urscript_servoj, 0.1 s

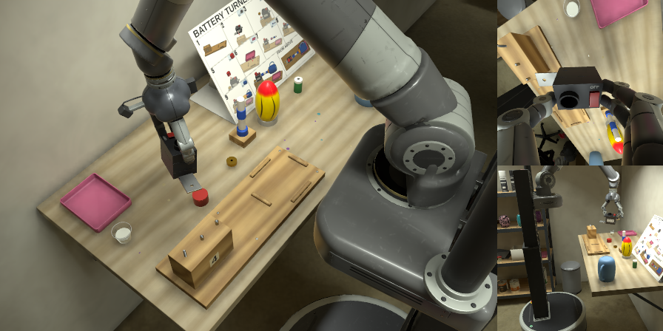R joints -20 39 -22 109 6 47 9, 560 5 230, -7 -4 -100, 82 -57 -4, 74, tips 0 -52 176, 30 43 178, 0 45 178, -30 94 176. Torso joints 985. Base. Camera 2 567 1056, 36 -53 -77, -85 -52 -3
servoj([-0.3430, 0.6804, -0.3887, 1.8957, 0.1103, 0.8180, 0.1568])
rq_move(131)
set_thumb([0.000, -0.052, 0.176])
set_index([0.030, 0.043, 0.178])
set_middle([0.000, 0.045, 0.178])
set_ring([-0.030, 0.094, 0.176])
set_torso([0.985])
set_base([0.000, 0.000, 0.0000])

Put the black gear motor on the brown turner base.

servoj([-0.4090, 0.6621, -0.4281, 1.9476, 0.1468, 0.8245, 0.3038])
rq_move(156)
set_thumb([0.000, -0.024, 0.171])
set_index([0.030, 0.021, 0.173])
set_middle([0.000, 0.023, 0.174])
set_base([0.000, 0.000, 0.0004])
